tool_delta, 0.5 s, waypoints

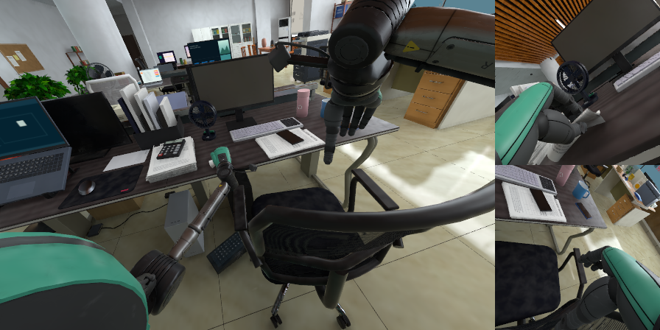R 158 197 312, 0 100 0, 51 0 86, 96, tips 15 -12 123, 21 106 124, 4 106 125, -13 107 122, -28 104 102. L -160 436 657, -22 64 73, 18 77 -62, 0, tips 15 -40 125, 21 -55 125, 4 -55 125, -12 -50 122, -28 -52 109. Camera 1221, -7 60 80, 99 12 0

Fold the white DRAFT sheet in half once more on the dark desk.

R500500500 L499476494471500500499t500499500i500502500m500500499r500500500l500501500
